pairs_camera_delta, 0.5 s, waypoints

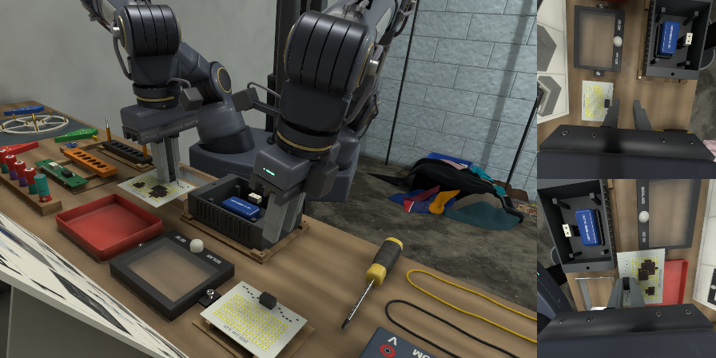R -170 -11 611, -1 88 48, -62 37 -69, 11. L 14 62 470, -20 82 53, 62 -32 72, 23. Base. Camera 1163, 5 -90 -43

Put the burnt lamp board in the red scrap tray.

R: position x=-85 y=+21 z=-6 rotation rx=+1.5 ry=+1.0 rz=-0.8 grip=-11 | L: position x=-14 y=+51 z=-30 rotation rx=-7.5 ry=+3.5 rz=-8.0 grip=+4 | base forward=+0 left=+0 turn_left=+0.0
